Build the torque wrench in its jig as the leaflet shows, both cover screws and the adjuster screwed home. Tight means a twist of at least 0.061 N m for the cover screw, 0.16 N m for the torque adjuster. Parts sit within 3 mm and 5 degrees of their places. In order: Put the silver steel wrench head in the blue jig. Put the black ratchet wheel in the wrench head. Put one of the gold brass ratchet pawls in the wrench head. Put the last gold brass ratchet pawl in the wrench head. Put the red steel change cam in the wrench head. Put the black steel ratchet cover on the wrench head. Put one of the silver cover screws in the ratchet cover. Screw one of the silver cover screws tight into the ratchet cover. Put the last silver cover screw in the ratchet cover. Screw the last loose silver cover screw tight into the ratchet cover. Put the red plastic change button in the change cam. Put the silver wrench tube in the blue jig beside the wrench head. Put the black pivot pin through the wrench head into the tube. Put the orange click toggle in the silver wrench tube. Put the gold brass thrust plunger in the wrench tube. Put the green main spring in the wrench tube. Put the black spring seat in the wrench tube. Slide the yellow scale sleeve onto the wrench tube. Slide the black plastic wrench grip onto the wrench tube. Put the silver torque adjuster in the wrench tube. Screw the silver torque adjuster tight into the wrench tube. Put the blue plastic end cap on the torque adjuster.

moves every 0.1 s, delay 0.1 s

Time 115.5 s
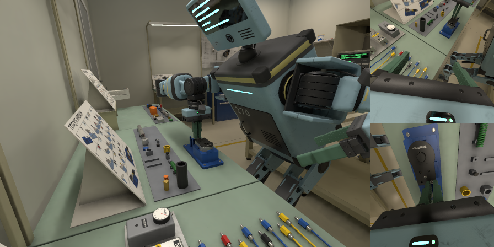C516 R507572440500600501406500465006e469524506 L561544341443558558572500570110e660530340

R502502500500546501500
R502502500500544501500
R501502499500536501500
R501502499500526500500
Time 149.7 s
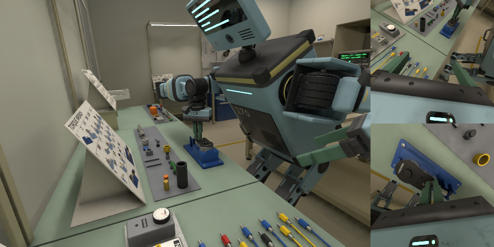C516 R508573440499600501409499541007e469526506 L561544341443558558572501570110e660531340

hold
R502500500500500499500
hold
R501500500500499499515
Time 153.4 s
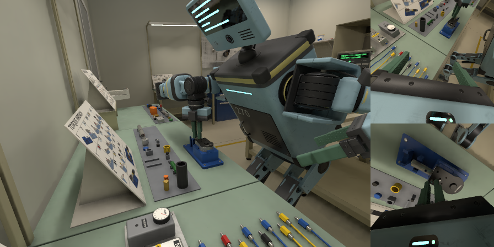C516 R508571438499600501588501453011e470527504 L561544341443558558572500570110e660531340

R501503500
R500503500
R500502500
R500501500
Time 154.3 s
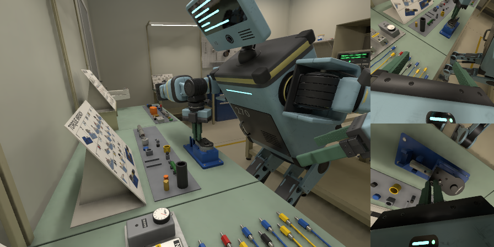C516 R508573438499600501588501453007e470528504 L561544341443558558572500570110e660531340

hold
R501500500500501500500
R500500500500509500500
R500500500500519500500
R500500501500530500500
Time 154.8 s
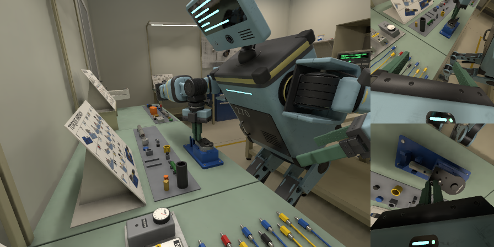C516 R507573438499600501583501444007e470528504 L561544341443558558572500570110e660531340

R499500501500538500500
R499500502500542500500e500498503
R499500502499543500500e500497504
R499500502499543501500
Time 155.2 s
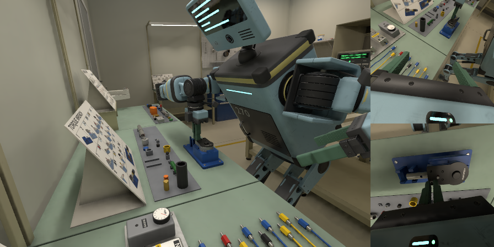C516 R507573439500600501538501408007e470528505 L561544341443558558572500570110e660531340

R500500502500543501500
R500500502500543500500
R501500501500543500500
R501500501500543500500
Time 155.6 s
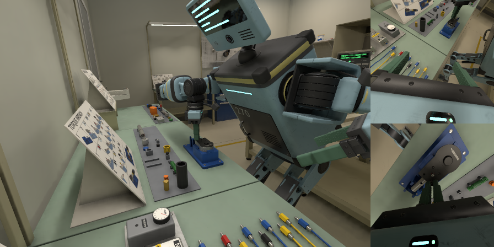C516 R507573440500600501474501404007e469528506 L561544341443558558572500570110e660531340

R501500501500542501500
R502500501500543501500
R502500501500543500500e500498501
R502500501499542500500
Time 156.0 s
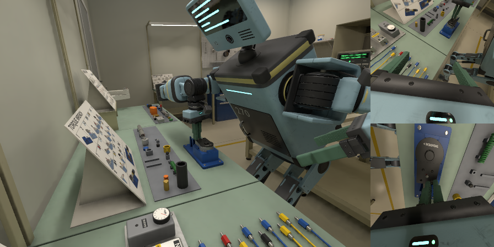C516 R507573440499600501420500440007e470529506 L561544341443558558572500570110e660531340

R502500501499543501500
R502500500500543500500
R502500500500541500500
R502500500500534500500
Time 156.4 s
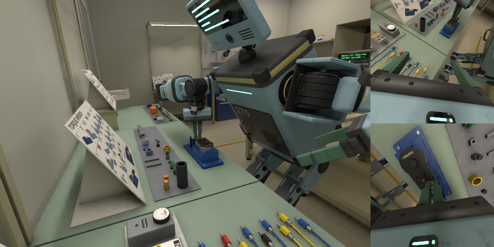C516 R508573440500600501400500501007e470529506 L561544341443558558572500570110e660531340

R501500500500524500500
R501500500500513500500
hold
hold
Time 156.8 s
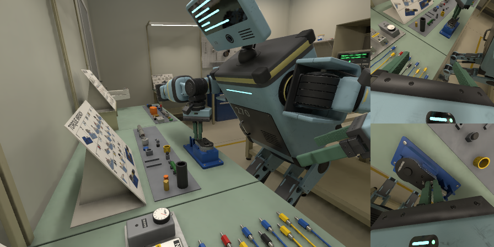C516 R508573440500600501405500531007e470529506 L561544341443558558572500570110e660531340

R500500500500499500514
R500500500500500500504
R500499500
R501496500
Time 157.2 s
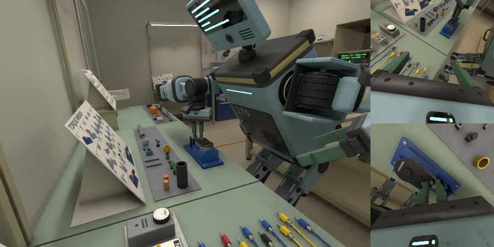C516 R508573440500600501405499531011e470529506 L561544341443558558572500570110e660531340

R500494500500498500500
R499495500500490500500
R499497500500481500500e500495500
R498499500500470500500e500496501
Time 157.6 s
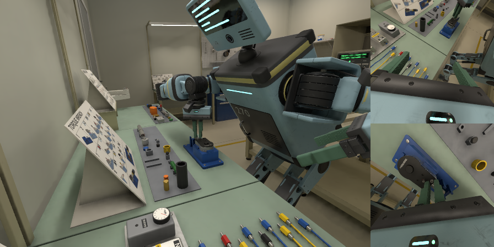C516 R508571440500600501402499521011e470528506 L561544341443558558572500570110e660531340

R498500500501462500500e500499501
R498500500501458499500
R499500500500457499500
R499500500500457500500
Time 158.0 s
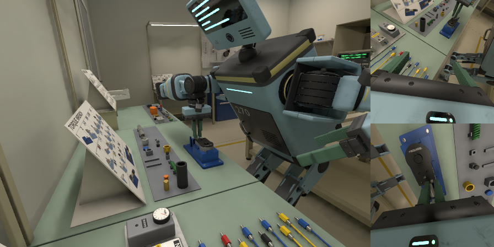C516 R508571440500600501407500463011e470527506 L561544341443558559572500570110e661530340

R498500499500457500500
R498500498500457499500
R499500498500458499500
R500500498500457500500
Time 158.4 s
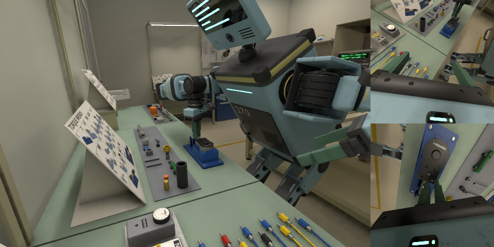C516 R507571440500600501449501414011e470528506 L561544341443558558572500570110e661530340

R500500498500457500500
R500499498500457500500
R500499498500457500500e499496498
R500500498501457499500
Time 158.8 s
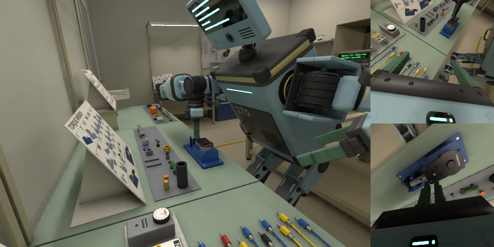C516 R507571439499600500512501401011e470528505 L561544341443558558572500570110e661530340

R500501499501457499500
R501500499500457500500
R501500499500459500500
R501500499500467500500
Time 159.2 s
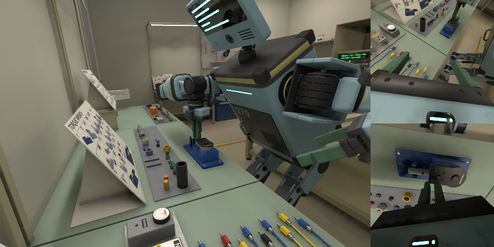C516 R507571438499600501570501429011e470528504 L561544341443558558572500570110e660531340

R501500499500476500500
R501500500500487500500
hold
hold
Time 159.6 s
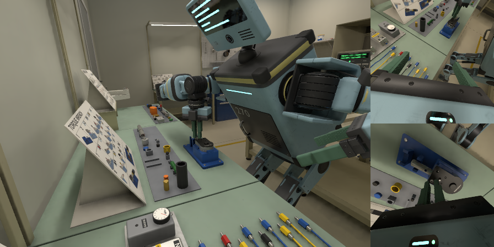C516 R508571438499600501588501453011e470528504 L561544341443558558572500570110e660531340

R500502500
R500503499
R500504499
R500504500
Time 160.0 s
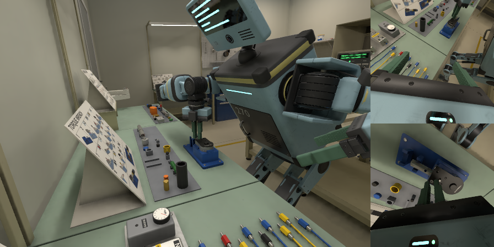C516 R508572438499600501588501453011e470529504 L561544341443558558572500570110e660531340

R500503500
hold
R500501500
hold
hold
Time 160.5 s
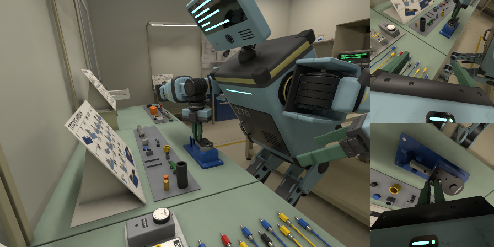C516 R508573438499600501588501453011e470529504 L561544341443558558572500570110e660531340

R499500500500500500489
hold
R500500500
hold
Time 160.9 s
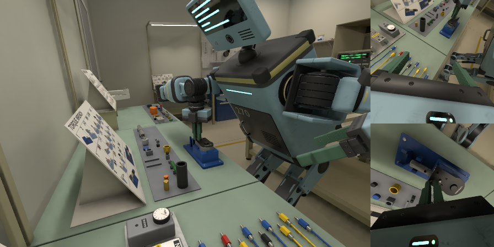C516 R508573438499600501588501453007e470530504 L561544341443558558572500570110e660531340

R500500500500501500500
R500500500500509500500
R500500501500519500500
R499500501500530500500e500497502
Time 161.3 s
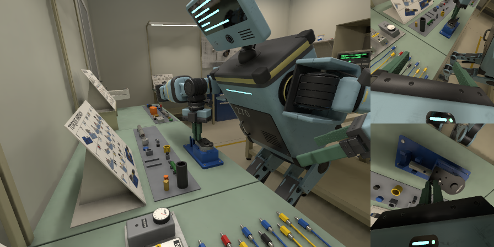C516 R507573438499600501583501444007e470530504 L561544341443558558572500570110e660531340

R499500501500538500500
R499500501500542500500
R500500502500543501500
R500500502500543501500
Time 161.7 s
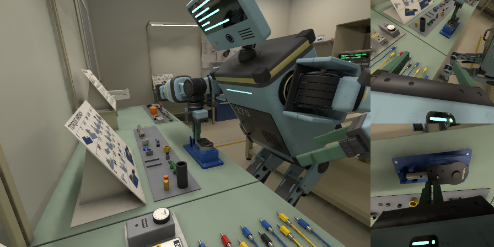C516 R507573439500600501538501408006e470529505 L561544341443558558572500570110e660531340

R501501502500542500500
R501501502499542500500
R501501502499543500500e500499502
R501501501500543500500
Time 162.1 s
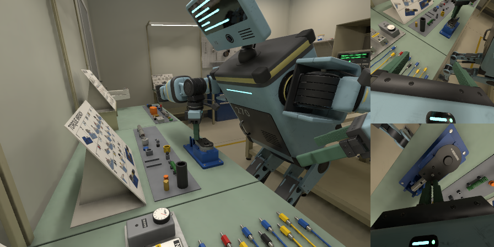C516 R507573440499600501474500403006e470530505 L561544341443558558572500570110e660531340

R501501501500543500500
R502501501500543500500
R502501501500543501500
R502501501500542501500
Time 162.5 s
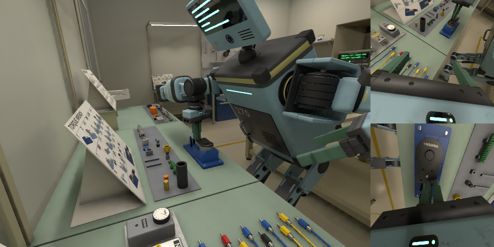C516 R507573440500600501420500440006e470530506 L561544341443558558572500570110e660531340

R502501501500542500500
R502501500500543500500e500498500
R502501500500542500500e499485501
R502501500500534501500e499484501
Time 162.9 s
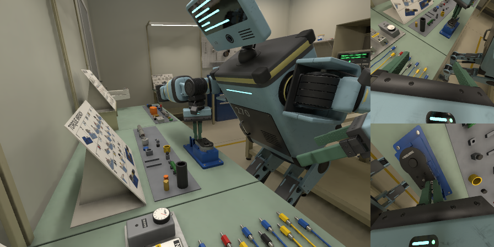C516 R508573441500600501400500501006e470530506 L561544341443558558572500570110e660531340

R501501500500524501500e499493500
R500501500500512500500
R500501500
hold
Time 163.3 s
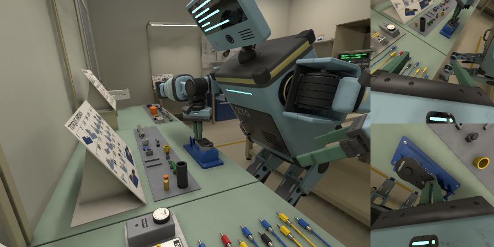C516 R508573440499600501405499531006e469526506 L561544341443558558572500570110e660531340

R500501500500500500500
hold
R500501500500500500514
R500501500500500500504
hold
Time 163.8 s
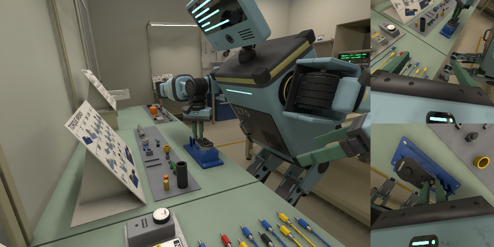C516 R508573441499600501405499532019e469526506 L561544341443558558572500570110e660531340

R501497500
R500494500500498500500
R499495501500490500500
R499497501500481500500
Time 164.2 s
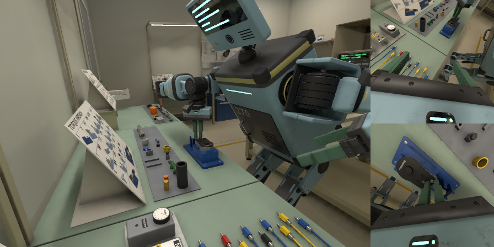C516 R509572441499600501404499528010e469525506 L561544341443558558572500570110e660531340

R499499500500470500500
R498500499501461499500
R498500499501458499500
R498500500500458500500
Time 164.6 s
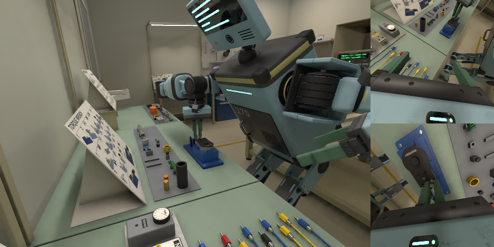C516 R508571440500600501402500479010e469525506 L561544341443558558572500570110e660531340

R498500499500457500500e500498501
R498500499500457499500
R498500498500457499500
R499500498500457500500
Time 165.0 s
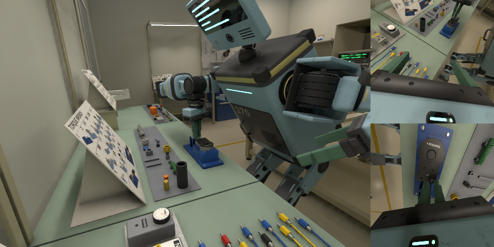C516 R507571440500600501435501424010e469525506 L561544341443558559572500570110e660530340

R499499498500457500500
R500499498500457500500
R500500498500458499500
R500500498500458499500
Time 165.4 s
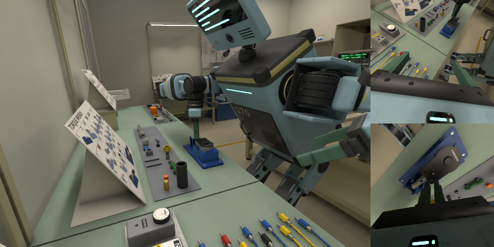C516 R507571439499600501496501400010e470526506 L561544341443558558572500570110e660530340

R500500499500457500500e500497498
R501500499500457500500
R502500498501457500500
R501499498500459500500
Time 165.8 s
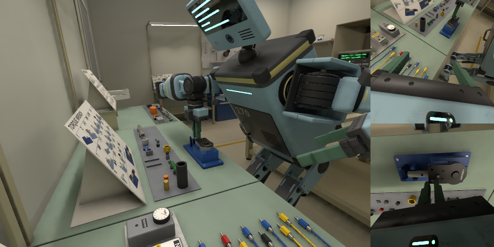C516 R507571439500600501558501418010e469526505 L561544341443558558572500570110e660531340

R501500499500466500500
R501500500500476500500
R500500500500487500500
hold
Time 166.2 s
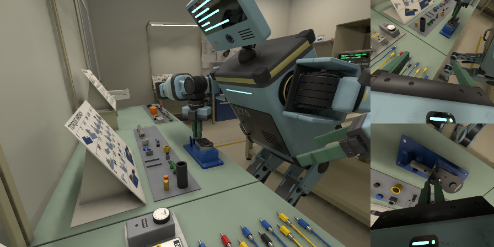C516 R508571438499600501588501452010e470527504 L561544341443558558572500570110e660531340

hold
hold
R501502500
R501504500
R501505500
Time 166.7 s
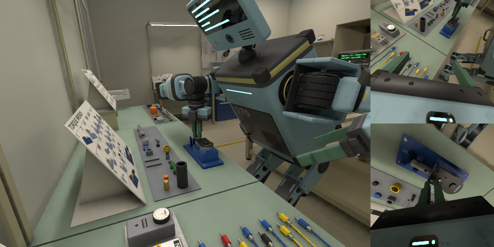C516 R508571438499600501588501453010e470527504 L561544341443558558572500570110e660531340

R500504501
R500503500
R500502500
hold
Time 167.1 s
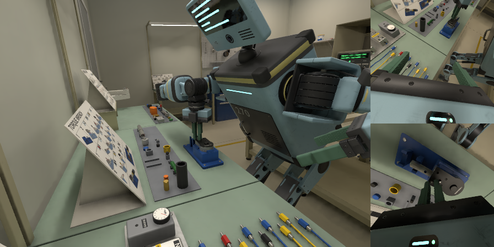C516 R508573438499600501588501453010e470528504 L561544341443558558572500570110e660531340

hold
hold
R500500500500500500490
hold
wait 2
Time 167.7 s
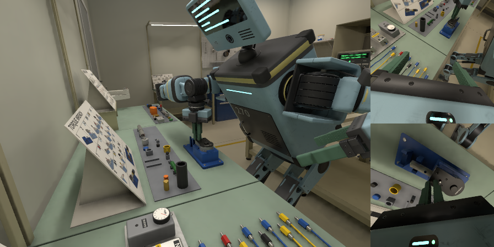C516 R508573438499600501588501453007e470528504 L561544341443558558572500570110e660531340

R500500500500502500500
R500500500500509500500
R500500500500518500500
R499499500500530500500e500497501
R499499501500539500500e500497502
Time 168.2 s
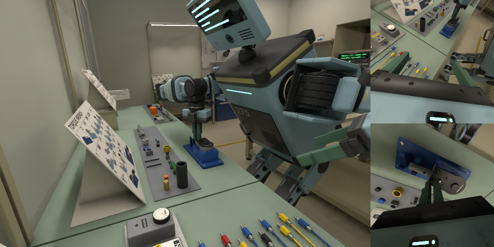C516 R508573438499600501581501441007e470528504 L561544341443558558572500570110e660531340

R499500501500542500500e500499502
R499500502500542500500
R499500502500543501500
R500500502500543501500
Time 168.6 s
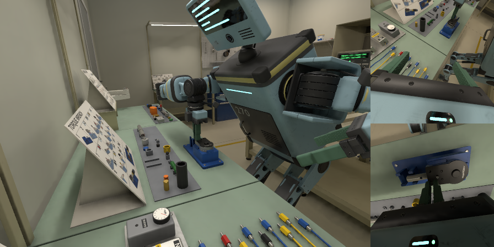C516 R507573439500600501531501405007e470528505 L561544341443558559572500570110e660530340

R500500502500543501500
R500500502500543500500
R500500502500542500500e500498502
R501500502500542501500
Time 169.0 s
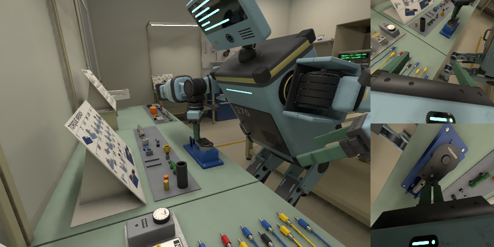C516 R507573439500600501466501406007e470528506 L561544341443558558572500570110e660530340

R501500502500543501500
R501500502500543501500
R502500502500543500500
R502500501500543500500
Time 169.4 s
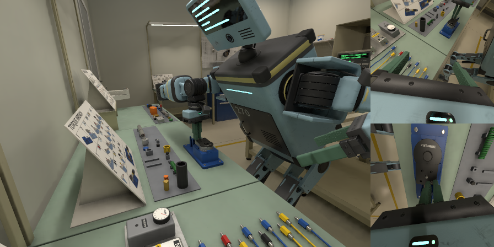C516 R508573440500600501416500446007e470528506 L561544341443558558572500570110e660530340

R502500501500543501500e499497499
R502499501500541501500
R502500501500533500500
R502500501500524500500
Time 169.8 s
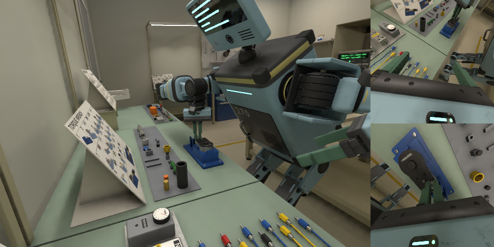C516 R508573440499600501400499509007e469528506 L561544341443558558572500570110e660531340

R502500501500513500500
hold
R501500501
hold
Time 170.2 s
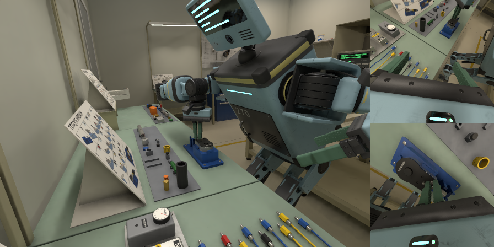C516 R508573440499600500405499531007e469528506 L561544341443558558572500570110e660531340

R501500501501500499514
R501500501501500499503
R501499500500499500500
R502496500
